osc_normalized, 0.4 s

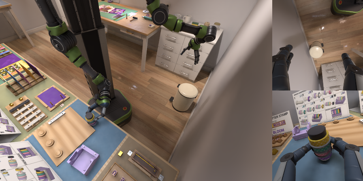R 445 -255 65, 42 -86 -28, -90 -39 -18, 43, tips 0 -19 144, 12 34 148, -12 49 146. L 443 594 168, 0 0 -100, -100 0 0, 126, tips 0 75 145, 12 -74 147, -12 -74 147. Base. Camera 882 -278 761, -51 40 -76, 59 81 3

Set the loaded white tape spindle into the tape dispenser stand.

[0.018, -0.003, 0.061, 0.023, -0.013, -0.028, 0.55, 0.000, 0.000, 0.000, 0.000, 0.000, 0.000, 0.000, 0.000, 0.000, 0.000, 0.000, 0.000, 0.000, 0.000, 0.000, -1.00, 0.000, 0.000, 0.000, 0.000, 0.000, 0.000, 0.000, 0.000, 0.000, 0.000, 0.000, 0.000]
